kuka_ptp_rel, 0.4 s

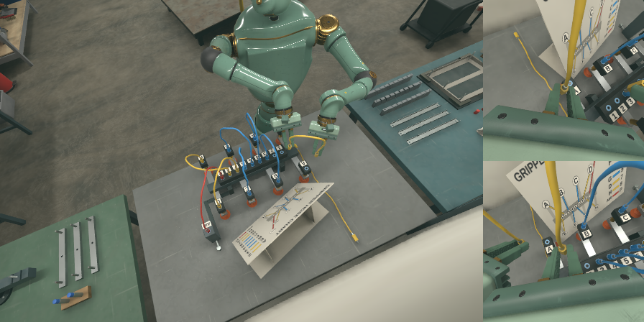R joints 127 10 -121 91 101 -63 95, 591 -13 258, 58 8 -81, 14 -99 0, 15. L joints 75 27 -58 93 82 -96 58, 620 101 218, 53 -25 -81, -43 -90 0, 15. Torso joints 347. Base. Camera 1110 -140 1087, -49 -8 -87, 7 99 -13

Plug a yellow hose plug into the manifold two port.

R: PTP_REL {A1 0.56, A2 -1.40, A3 -6.71, A4 13.04, A5 -13.89, A6 -8.79, A7 35.59}
R: GRIP(0.0)
L: PTP_REL {A1 -4.79, A2 -2.58, A3 -0.07, A4 -0.24, A5 -13.03, A6 10.89, A7 -2.95}
L: GRIP(0.0)
SET_torso({t1 -0.9})
